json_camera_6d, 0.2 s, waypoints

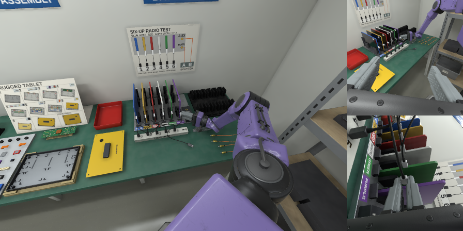R 59 -7 887, -91 -30 28, 0 -68 -73, 12. L -384 222 268, 62 -33 71, 72 61 -33, 94. Base. Head -42 47. Camera 1534, 0 -68 -73
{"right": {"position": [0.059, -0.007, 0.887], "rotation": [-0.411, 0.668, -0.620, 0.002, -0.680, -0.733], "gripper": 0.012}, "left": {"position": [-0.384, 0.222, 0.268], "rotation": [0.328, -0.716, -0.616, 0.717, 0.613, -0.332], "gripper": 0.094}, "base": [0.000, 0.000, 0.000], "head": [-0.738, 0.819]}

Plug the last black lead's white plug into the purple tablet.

{"right": {"position": [0.059, -0.007, 0.887], "rotation": [-0.411, 0.668, -0.620, 0.002, -0.680, -0.733], "gripper": 0.000}, "left": {"position": [-0.384, 0.222, 0.267], "rotation": [0.327, -0.715, -0.618, 0.715, 0.615, -0.332], "gripper": 0.094}, "base": [0.000, 0.000, 0.001], "head": [-0.737, 0.820]}
